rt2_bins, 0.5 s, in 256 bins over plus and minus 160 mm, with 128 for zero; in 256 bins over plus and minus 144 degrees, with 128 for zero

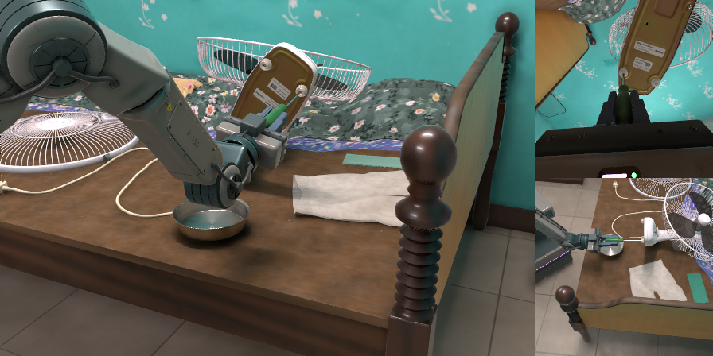R 722 273 712, 70 69 18, -71 66 23, 20. Camera 390 -649 1007, 30 87 -39, 94 -33 -2

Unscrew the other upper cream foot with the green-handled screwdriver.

0 129 127 127 83 89 139 255
